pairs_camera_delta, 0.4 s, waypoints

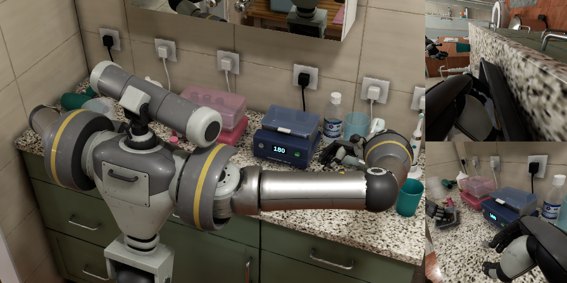R 316 63 1640, -66 67 33, -14 -54 83, 22, tips 13 22 104, 17 56 105, 3 57 105, -10 57 102, -23 58 92. L -52 89 1852, 35 18 92, -89 -25 39, 38, tips 12 -5 104, 13 -73 105, 6 -38 53, -9 -36 47, -18 -35 42. Camera 1229, -4 -78 -62

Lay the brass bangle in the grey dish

R: position x=+0 y=+0 z=+0 grip=-1 thumb thumb_x=+0 thumb_y=+0 thumb_z=+0 little little_x=+0 little_y=-1 little_z=+0 | L: position x=-1 y=-10 z=-8 grip=+8 thumb thumb_x=+0 thumb_y=+7 thumb_z=+0 index index_x=+0 index_y=-8 index_z=+0 middle middle_x=+0 middle_y=+0 middle_z=+2 ring ring_x=+0 ring_y=+0 ring_z=+0 little little_x=+0 little_y=+1 little_z=+1
